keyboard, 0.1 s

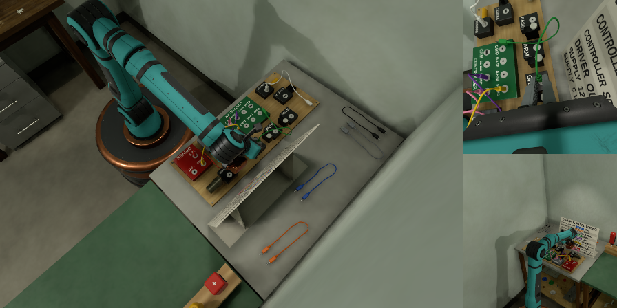R 27 945 491, 43 78 45, 73 0 -69, 11. Camera 1019, -6 90 43, 100 7 0

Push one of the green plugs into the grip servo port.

> f3 x10
